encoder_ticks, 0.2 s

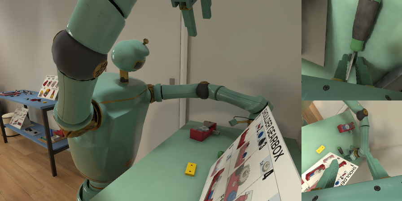R joints 149 29 -71 56 -89 131 32, 502 -124 496, 0 71 -70, 34 66 67, 59. L joints 115 21 -103 61 142 -87 57, 671 101 26, -3 -34 -94, 6 94 -34, 18. Torso joints 148. Base. Camera 609 -585 399, -47 86 -22, 88 48 -2
3744,2375,1241,2686,1040,3536,2418,59,3354,2291,881,2746,3667,1059,2696,18,148,0,0,2048

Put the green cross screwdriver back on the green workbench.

3745,2374,1241,2684,1040,3536,2416,59,3392,2303,894,2738,3708,998,2714,54,149,0,0,2048
